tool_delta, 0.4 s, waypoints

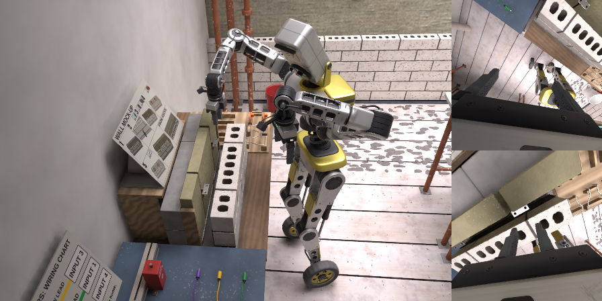R -124 1111 1468, -1 100 0, 39 0 92, 36. L 127 911 1016, 0 100 0, -23 0 97, 110. Base. Camera 1470, -5 66 75, 100 8 0

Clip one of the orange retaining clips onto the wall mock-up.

R500510504500500492501 L500500500 B500500500
